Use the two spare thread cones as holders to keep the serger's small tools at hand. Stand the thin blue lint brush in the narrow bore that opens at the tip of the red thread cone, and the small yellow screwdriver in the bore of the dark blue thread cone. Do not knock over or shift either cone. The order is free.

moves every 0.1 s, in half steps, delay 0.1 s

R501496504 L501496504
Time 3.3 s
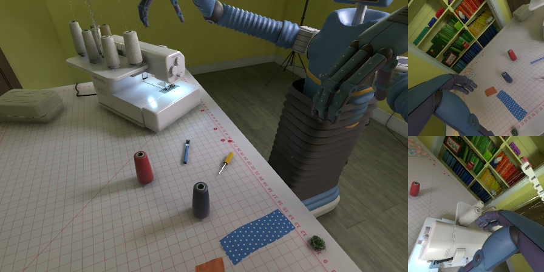C539 R464551481501600500407501463116t515473639i523611642m506611642r489611637e515562592 L564550332500600500593500537116t515527639i523389642m506389642r489388637e655595326

R501498504
L502498502
R502500502e498500498 Le504500501
Re500496500
Re500492500 Le512492500
Re500494502 Le515494499
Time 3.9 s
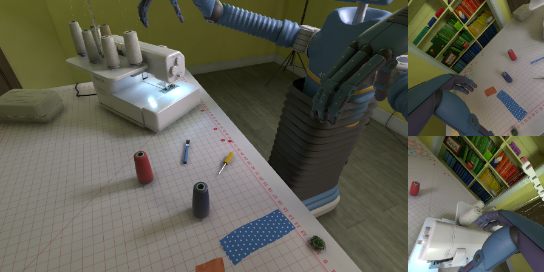C539 R464550481500600501407501463116t515473639i523611642m506611642r489611637e515561593 L564550332500600500593500537116t515527639i523389642m506389642r489388637e656595326

Re502488502 Le516490499
Re500490502 L501500504e516492501
Re501486504 Le520486502
Re501482506 Le524482501
Re501486506 Le524484501
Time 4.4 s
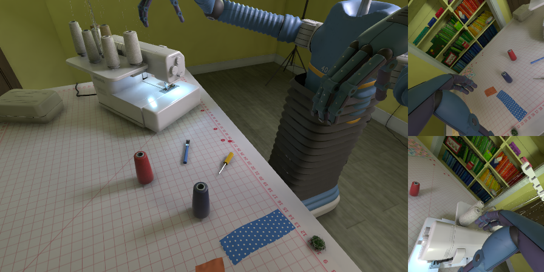C539 R464550481501600500407501463116t515473639i523611642m506611642r489612637e515557595 L564550332500600500593500537116t515527639i523389642m506389642r489388637e661591326

Re501484506 Le524482501
Re503480507 L500498502e524480501
Re503480507 Le524480501
Re501484504 Le522480500
Re501484504 Le520480502
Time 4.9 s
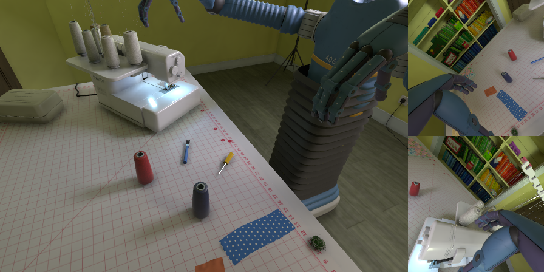C539 R464551481501600501407501463116t515473639i523611642m506611642r489611637e516551598 L564550332500600500593500537116t515527639i523389642m506389642r489388637e669585326

Re501482504 Le522480502
Re501478506 Le524476503
Re501480506 Le526474501
Re501480504 L501496504e522474502
Re501480504 Le522474502
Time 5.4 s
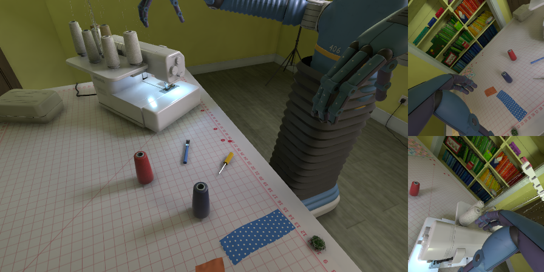C539 R464551481500600501407501463116t515473639i523611642m506611642r489612637e517545601 L564550332500600500593500537116t515527639i523389642m506389642r489388637e676578326

R502496502e501478504 Le522472502
Re502480502 Le522472502
Re500482502 Le522474502
Re500484502 L502496502e516478501
Re500488500 Le510482502
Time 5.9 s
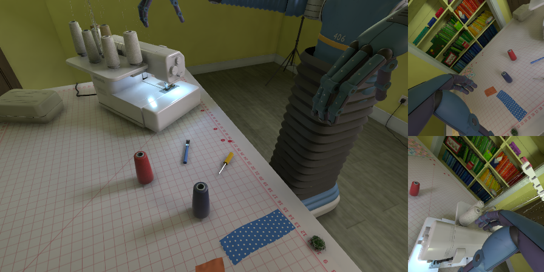C539 R464551481501600501407501463116t515473639i523611642m506611642r489611637e518539603 L564550332500600500593500537116t515527639i523389642m506389642r489388637e683570327

Re498494498 Le506490501
Re498492498 Le504490501
R501496504e499496496 Le502494502
Re499496496 L503492505
hold
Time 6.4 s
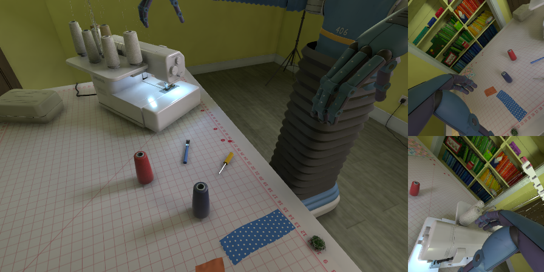C539 R464551481501600501407501463116t515473639i523611642m506611642r489612637e518536604 L564550332500600500593500537116t515527639i523389642m506389642r489388637e686566327

L502496502
hold
L502494502
R502494502
hold
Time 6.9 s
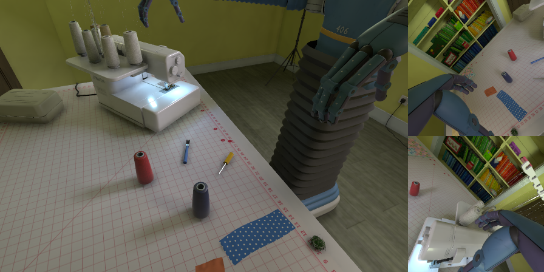C539 R464551481501600501407501463116t515473639i523611642m506611642r489611637e518536604 L564550332500600500593500537116t515527639i523389642m506389642r489388637e686566327

hold
Lr500504501
Lr499528498
Lr500569474
Li501500500r501571445
Lr503544439
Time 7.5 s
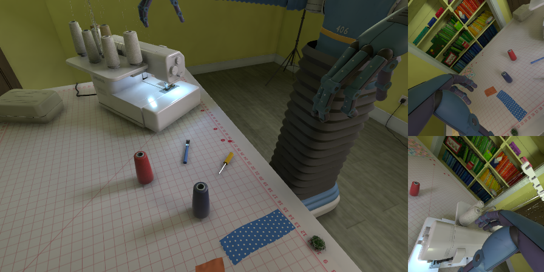C539 R464551481501600501407501463116t515473639i523611642m506611642r489612637e518535604 L564550332500600500593500537116t515527639i523389642m506389642r489444623e686566327

Lr502511461
Lr501501486
Lr500500496
L499496506t500498501i500502500m500502500
L494500511t500495502i500506500m500506500
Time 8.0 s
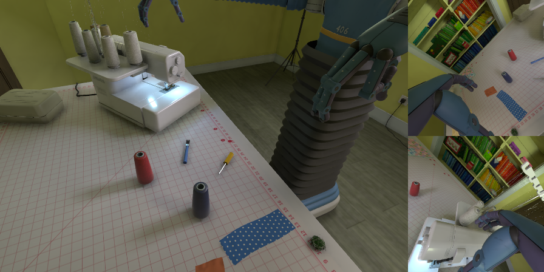C539 R464551481501600501407501463116t515473639i523611642m506611642r489612637e518535604 L564550332500600500593500537116t515527639i524389642m506389642r491469571e686566327

L486506518t500492502i500509500m500509500
L476512528500502500500t500490502i500510500m500510500
L466518538500504500500t500490502i500510500m500511500
L456526548500504500500t500492502i500510500m500511500
L450530555500506500500t500490500i500511500m500511500
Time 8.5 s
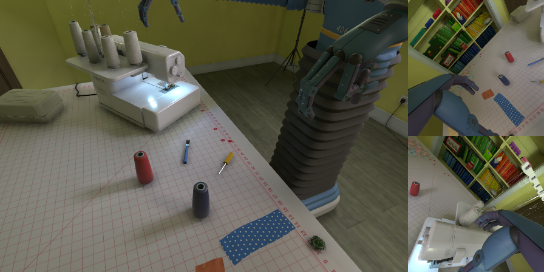C539 R464551481501600501407501463116t515473639i523611642m506611642r489612637e518535604 L557554338500600500593500536095t515514642i524404642m506404642r491469570e681569328

L446534559500506500500i500511500m500510500
L444536558498506502500t500495499i500511500m500510500
L443540560500506502500t500495500i500510500m500511500
L443540562500506500500t500493499i500510500m500511500
L443542562500506500500t500491499i500511500m500511500
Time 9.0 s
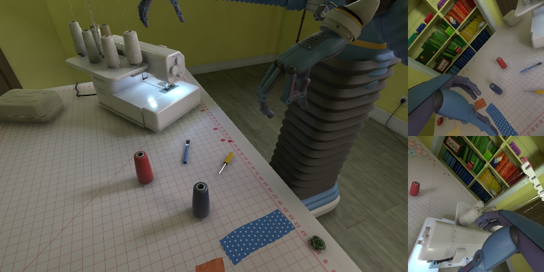C539 R464551481501600501407501463116t515473639i523611642m506611642r489612637e518535604 L542565353500600500595500531069t515505643i524421642m506421642r491469570e666576332

L443540560500506502500t500493501i500511500m500511500
L444544558500506502500t500492501i500505500m500505500
L444544558500508500500t500491501i500504500m500504500
L439546559500508500500t500489501e442524527
L437544561500508502500t500499500
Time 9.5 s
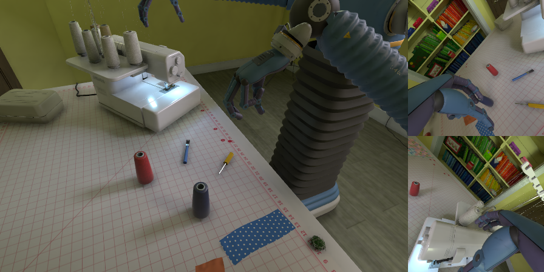C539 R464551481501600501407501463116t515473639i523611642m506611642r489611637e518535604 L526577368500600500597500525043t515492644i524433642m506433642r491469570e652584338

L441548562500508502500t500489501i499506498m500506498r500499498
L443550560500508500500t500498500i499500500m501500500r500499500
L444552558500508500500t500495500i500499500r500500501
L444550556500508502500
L446552555500508502500t500499500m500499500
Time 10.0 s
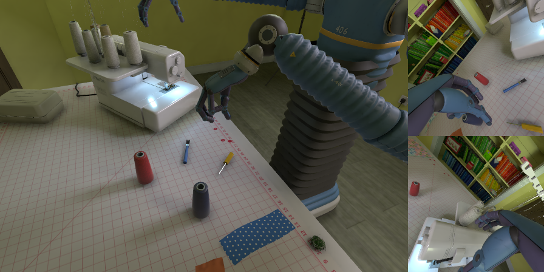C539 R464551481501600501407501463116t515473639i523611642m506611642r489612637e518535604 L510592383500600500598500517034t515484644i523435642m507434642r491468571e638591346

L448554555500508502500
L450556557500510502500
L452560558500510502500
L455564554498510500500
L458568549500512500500
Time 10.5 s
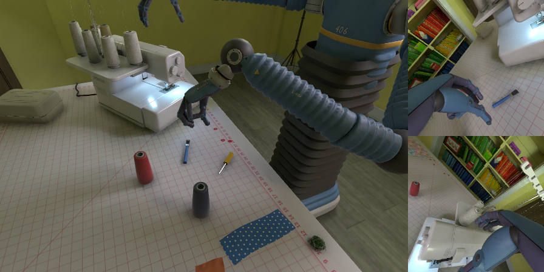C539 R464551481501600500407501463116t515473639i523611642m506611642r489611637e518535604 L496608398500600500600500509034t515483644i524434642m507434642r491469571e627598356

L463568542500512502500e477524532
L469566533500512502500
L475554522500510502500
L484544517500508502500
L490530508500506502500
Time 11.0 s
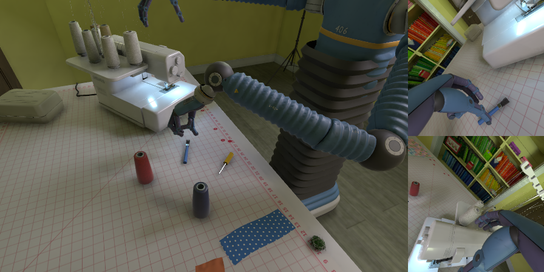C539 R464551481501600500407501463116t515473639i523611642m506611642r489611637e518535604 L487625407500600499600500499034t515483644i524434642m507434642r491469571e621604364

L495518505
L500508502502502500500
hold
hold
hold
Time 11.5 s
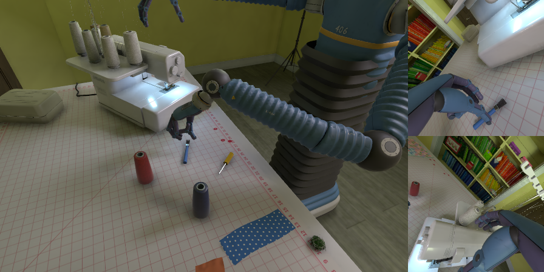C539 R464551481501600500407501463116t515473639i523611642m506611642r489612637e518535604 L485629408500600500600500496034t515483644i524434642m507434642r491469571e621607366

hold
hold
L504492499
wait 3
L502500500t500498500i500501500m500501500
L500506500t500495500i500504500m500505500
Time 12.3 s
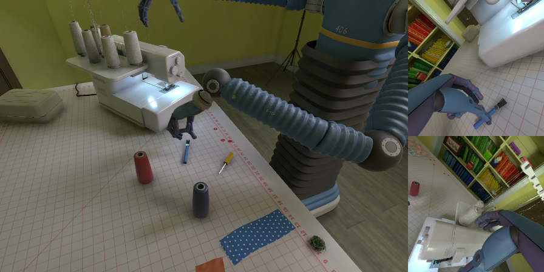C539 R464551481501600500407501463116t515473639i523611642m506611642r489612637e518535604 L486629408500600500600500496034t515483644i524434642m507434642r491469571e621606365

L500514498
L501520496t500495501i500502500m500502500r500500499
L501528494t500485500i499506498m499506497r500499497
L499534496t499500499i500501500m499500500r501500500
L498532498t500504499m500499501r500500501
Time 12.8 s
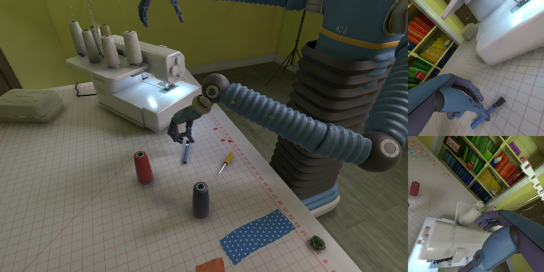C539 R464551481501600500407501463116t515473639i523611642m506611642r489612637e518535604 L485634407500600500600500496020t515474645i523439641m506439641r491468570e622608366

L500526498t500508500
L500516498
L502508498
L502502498
hold
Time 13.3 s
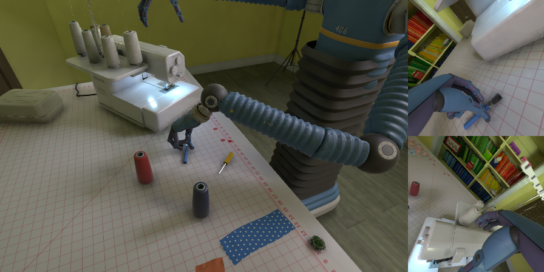C539 R464551481501600500407501463116t515473639i523611642m506611642r489611637e518535604 L484640407500600500600500496024t515478645i524439642m506439642r491468571e623611367

hold
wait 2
L502498500
L502500500
hold
hold
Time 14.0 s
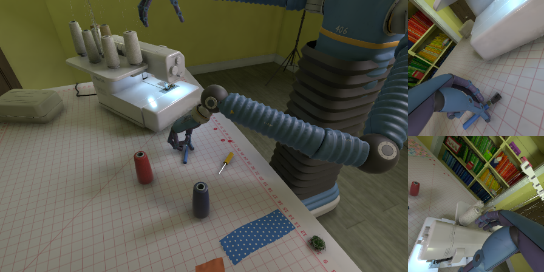C539 R464551481501600500407501463116t515473639i523611642m506611642r489612637e518535604 L484641407500600500600500496024t515478645i524439642m506439642r491468571e623611367

L502500498
hold
L502500498
hold
L502498500
L502498500
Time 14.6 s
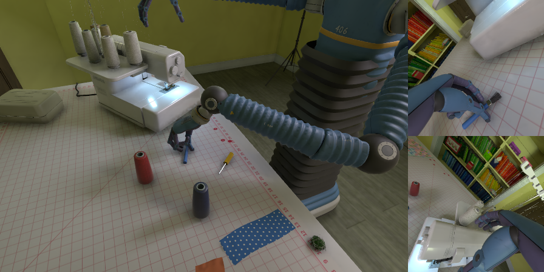C539 R464551481501600500407501463116t515473639i523611642m506611642r489612637e518535604 L484642406500600500600500496024t515479645i524439642m506439642r491468571e623611368

hold
L504500501
hold
hold
L502496500
hold
hold
L502498498t500500499
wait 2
Lt500498500i500501501m500502500
Lt500495500i500504501m500505500
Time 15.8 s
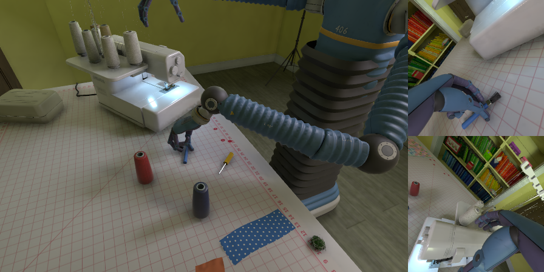C539 R464551481501600500407501463116t515473639i523611642m506611642r489611637e518535604 L484642406500600500600500496022t515477644i524439642m506439642r491468571e623611368

Lt500495500i500505500m500505500
Lt500495500i500506500m500505500
Lt500495500i500506500m500505500
Li500505500m500505500
Lt500496500i500506500m500505500
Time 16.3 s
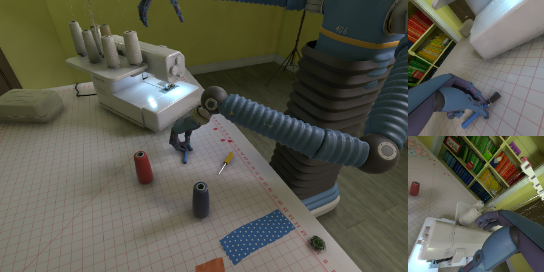C539 R464551481501600500407501463116t515473639i523611642m506611642r489611637e518535604 L484642406500600500600500496010t515472644i524447643m506446642r491468571e623611368

Lt500498500i500502499m500501499
Lt500493500i499503498m500502498r500500498
Lt501489500i499504498m500503498r500500496
Li499504498
Lr500499496
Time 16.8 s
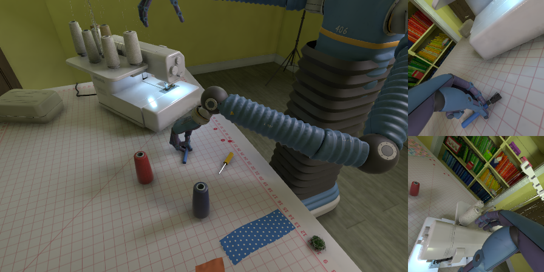C539 R464551481501600500407501463116t515473639i523611642m506611642r489612637e518535604 L484642406500600500600500496008t515472644i524449642m507448642r491468568e623612368

Li499505498m499504498r500499496
hold
Lr500499497
Lr500499497
hold
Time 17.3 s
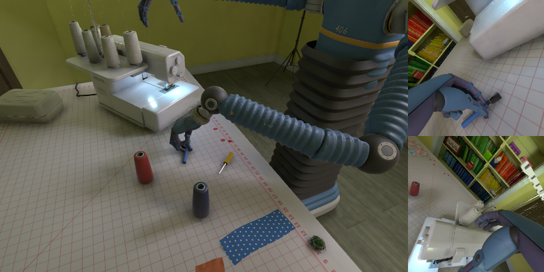C539 R464551481501600500407501463116t515473639i523611642m506611642r489612637e518535604 L484642406500600500600500496008t515471644i524449642m506448642r491467562e623611368

Li499504498r500499497
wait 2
Lr500498499
hold
L502498500
hold
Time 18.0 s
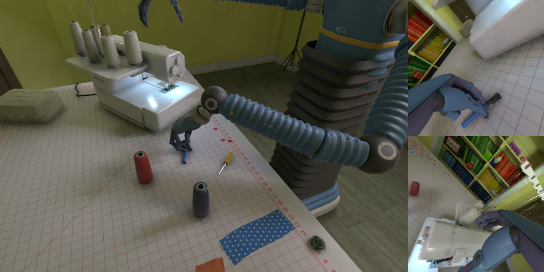C539 R464551481501600500407501463116t515473639i523611642m506611642r489611637e518535604 L484642406500600500600500496008t515471644i524449642m506448642r491464558e623611368

hold
L502494500
L502490498
L500482500
L500472500
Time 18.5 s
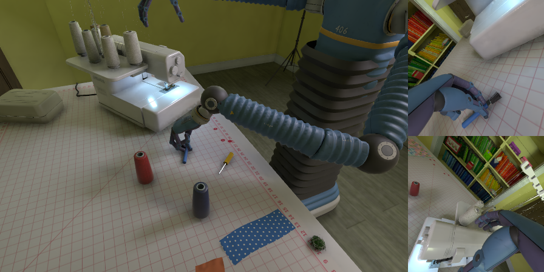C539 R464551481501600500407501463116t515473639i523611642m506611642r489611637e518535604 L484642407500600500600500496008t515471644i524449642m506448642r491464558e623611368

L502462502
L504456501
L504460501
L504468499
L502478498
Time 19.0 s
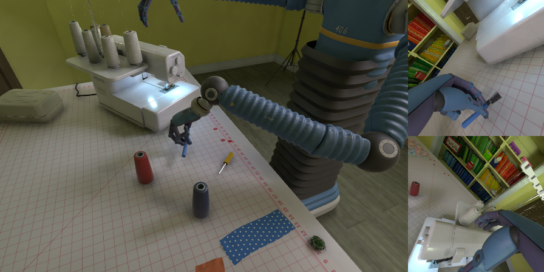C539 R464551481501600500407501463116t515473639i523611642m506611642r489611637e518535604 L484633407500600500600500496008t515471644i524449642m506448642r491464558e621608367

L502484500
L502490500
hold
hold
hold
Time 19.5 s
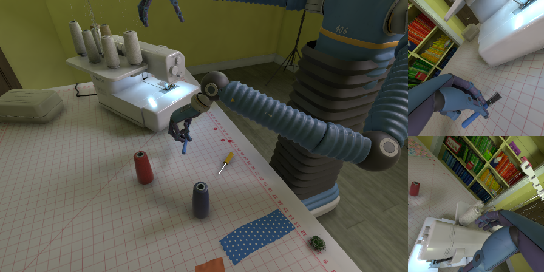C539 R464551481501600500407501463116t515473639i523611642m506611642r489612637e518535604 L484630407500600500600500496008t515471644i524449642m506448642r491464558e621607366

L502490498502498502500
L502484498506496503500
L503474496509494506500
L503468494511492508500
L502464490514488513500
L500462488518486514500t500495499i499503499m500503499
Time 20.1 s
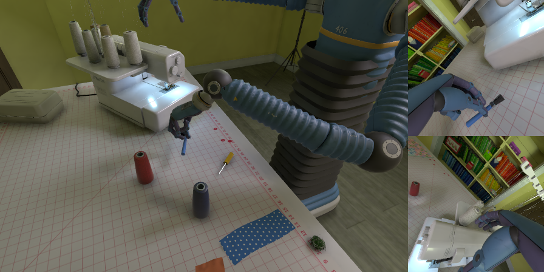C539 R464551481501600500407501463116t515473639i523611642m506611642r489611637e518535604 L484626406496600505600504501000t515465644i523452641m506451640r491464558e622608365

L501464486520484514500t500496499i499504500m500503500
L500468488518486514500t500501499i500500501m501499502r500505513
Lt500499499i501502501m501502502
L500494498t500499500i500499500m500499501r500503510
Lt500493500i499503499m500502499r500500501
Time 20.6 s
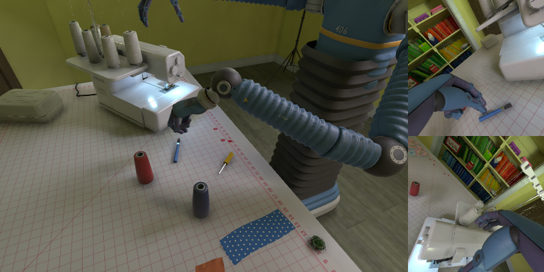C539 R464551481501600500407501463116t515473639i523611642m506611642r489612637e518535604 L483619404484597518598514513000t515464643i524452642m506452642r491469568e627611365

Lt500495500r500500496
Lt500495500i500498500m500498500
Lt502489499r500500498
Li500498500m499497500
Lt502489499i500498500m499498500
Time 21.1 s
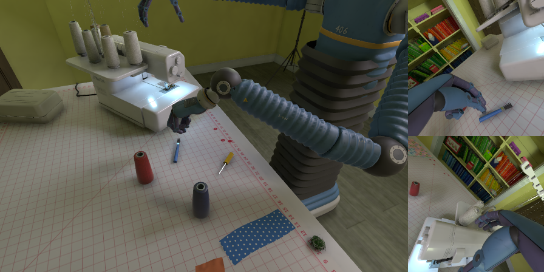C539 R464551481501600500407501463116t515473639i523611642m506611642r489612637e518535604 L483619404484597518598514513000t515460644i524450642m506450642r491469567e626611365

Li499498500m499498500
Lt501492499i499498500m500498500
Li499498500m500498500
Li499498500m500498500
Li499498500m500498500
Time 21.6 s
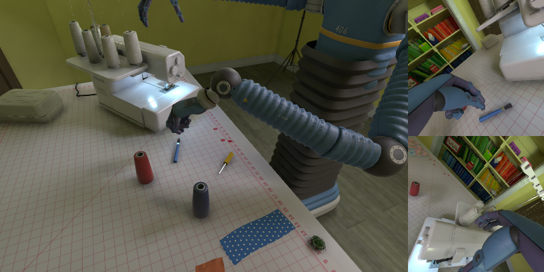C539 R464551481501600500407501463116t515473639i523611642m506611642r489612637e518535604 L483619404484597518598514513000t516453643i523444643m505445643r491469567e626611365

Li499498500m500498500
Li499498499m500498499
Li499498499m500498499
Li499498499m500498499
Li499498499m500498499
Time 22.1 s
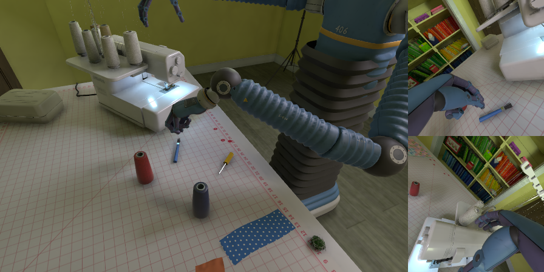C539 R464551481501600500407501463116t515473639i523611642m506611642r489611637e518535604 L483619404484597518598514513000t516451643i522439643m505442642r491469567e626611365

Li499497500m500498500
L502500502498502500500i500497500m500497499
L501506506496502497500i500496501m500497500
L500512510495504495500m500497500
L500520512491506494500i500497500m500496501
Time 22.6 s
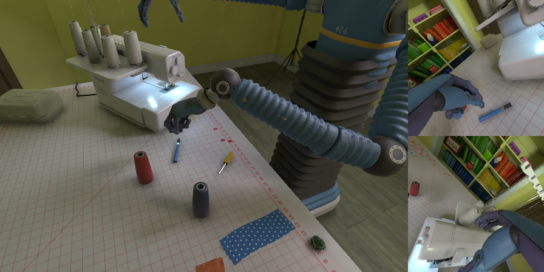C539 R464551481501600500407501463116t515473639i523611642m506611642r489612637e518535604 L483620405485597517598513512000t517449643i521434642m505438641r491469567e626611365

L499530514487510491500i500497500m500496501
L499538514488510489500i500497500m500496501
L498538512486510489500i500496500m500496500
L500536510485510491500
L500528508489510492500i501497500m500497500
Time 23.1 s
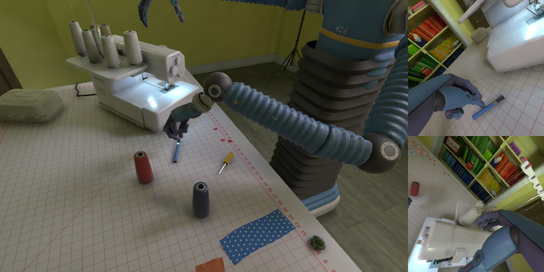C539 R464551481501600500407501463116t515473639i523611642m506611642r489612637e518535604 L482629407494600507600506503003t517449643i521429643m505432642r491469567e622610367

L499522504491506494500i501496500m500496501
L500514502493504496500m500496501
L500508502496504497500i500496500m500496500
L502502500i500496500m500497500
Li500496500m500497500
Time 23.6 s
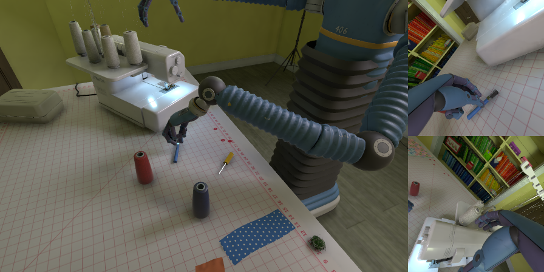C539 R464551481501600500407501463116t515473639i523611642m506611642r489612637e518535604 L482635408499600500600501497008t517448642i522424643m505426643r491469567e620610369

Li500496500m500496500
Li500496500
Li501496500m500496500
Li501496500m500496500
Li501497500m500496500
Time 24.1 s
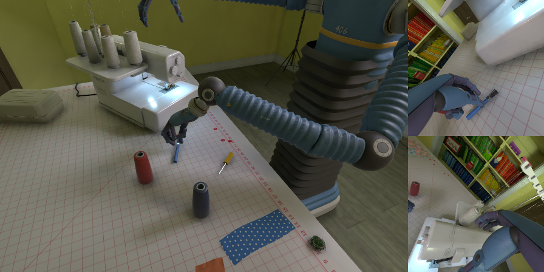C539 R464551481501600500407501463116t515473639i523611642m506611642r489611637e518535604 L482635408500600500600500497014t517448642i522417643m506421642r491469567e620610369

L502500500i500497500m500496500
L502504500m500496500
L502506500m500496500
L504506501m500497500
L504506499
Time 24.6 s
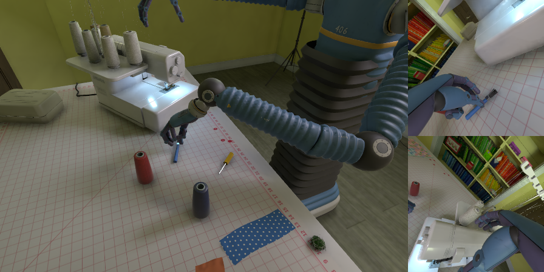C539 R464551481501600500407501463116t515473639i523611642m506611642r489611637e518535604 L482637408500600500600500497019t517448642i523413643m506414642r491469567e620610369

L504506499
L504506499
L504504499
L502504500
L502506500
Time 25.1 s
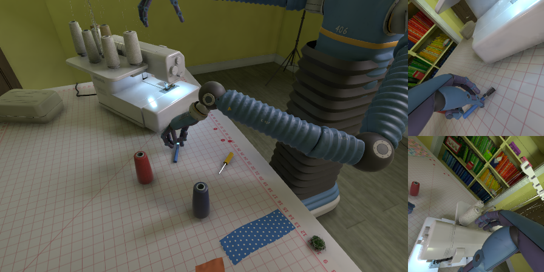C539 R464551481501600500407501463116t515473639i523611642m506611642r489611637e518535604 L482639408500600500600500497020t517448642i523413643m506413642r491469567e621611369

L502506500
L502502500
L502500500
L502502500
hold
